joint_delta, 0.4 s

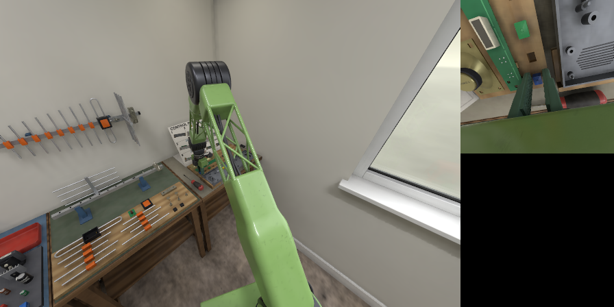R joints -10 44 105 0 32 70, 837 138 -1, 0 0 -100, -87 -49 0, 20. Torso joints 555. Base. Camera 25 170 701, 79 -23 -56, -28 -96 0

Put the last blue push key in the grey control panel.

R500500500500499500489 B500500500
